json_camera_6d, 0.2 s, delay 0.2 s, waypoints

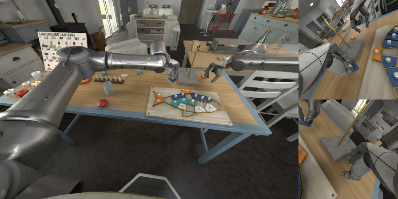R 404 -140 665, -3 67 74, -30 -71 63, 34, tips 14 26 134, 26 76 135, 6 76 135, -11 44 71. L 154 -149 663, 9 63 77, -78 52 -34, 1, tips 17 -41 134, 26 -61 136, 6 -55 134, -11 -47 60. Base. Head 7 45. Camera 441, 0 -70 -72
{"right": {"position": [0.404, -0.140, 0.665], "rotation": [-0.952, 0.209, -0.222, -0.303, -0.714, 0.631], "gripper": 0.034, "thumb": [0.014, 0.026, 0.134], "index": [0.026, 0.076, 0.135], "middle": [0.006, 0.076, 0.135], "ring": [-0.011, 0.044, 0.071]}, "left": {"position": [0.154, -0.149, 0.663], "rotation": [0.619, 0.571, -0.539, -0.781, 0.522, -0.343], "gripper": 0.001, "thumb": [0.017, -0.041, 0.134], "index": [0.026, -0.061, 0.136], "middle": [0.006, -0.055, 0.134], "ring": [-0.011, -0.047, 0.060]}, "base": [0.000, 0.000, 0.000], "head": [0.126, 0.792]}

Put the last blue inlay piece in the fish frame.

{"right": {"position": [0.420, -0.179, 0.703], "rotation": [-0.994, 0.081, -0.078, -0.112, -0.753, 0.649], "gripper": 0.035, "thumb": [0.014, 0.026, 0.134], "index": [0.026, 0.076, 0.135], "middle": [0.006, 0.076, 0.135], "ring": [-0.011, 0.044, 0.071]}, "left": {"position": [0.194, -0.115, 0.630], "rotation": [0.375, 0.681, -0.629, -0.920, 0.358, -0.161], "gripper": 0.000, "thumb": [0.017, -0.052, 0.130], "index": [0.024, -0.053, 0.133], "middle": [0.006, -0.052, 0.133], "ring": [-0.011, -0.046, 0.060]}, "base": [0.000, -0.001, 0.000], "head": [0.126, 0.792]}
